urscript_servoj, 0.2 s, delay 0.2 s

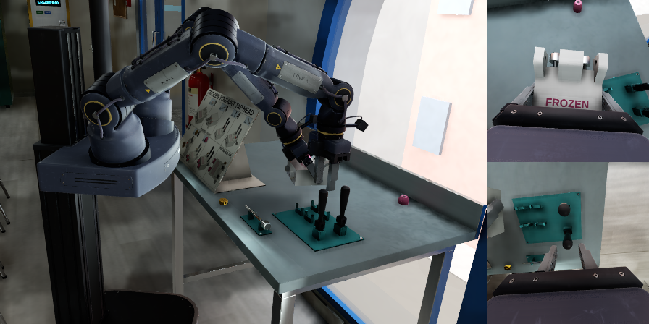R joints 10 55 21 66 -40 68 -9, 607 -212 165, 0 0 -100, 49 -87 0, 42. L joints -52 75 -46 88 17 13 32, 604 18 102, 54 11 -84, 20 -98 1, 104. Torso joints 589. Base. Camera 449 -1210 563, -5 94 -34, 100 6 4
servoj([0.1700, 0.9549, 0.3602, 1.1514, -0.7003, 1.1835, -0.1531]) # right
rq_move(157) # right
servoj([-0.9110, 1.3042, -0.8019, 1.5286, 0.2885, 0.2204, 0.5503]) # left
rq_move(14) # left
set_torso([0.589])
set_base([0.000, 0.000, 0.0000])

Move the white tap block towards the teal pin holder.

servoj([0.1693, 0.9561, 0.3598, 1.1510, -0.7012, 1.1817, -0.1524]) # right
servoj([-1.1064, 1.3761, -0.8079, 1.7302, 0.3666, 0.1249, 0.6880]) # left
rq_move(37) # left
set_base([0.000, 0.000, 0.0001])
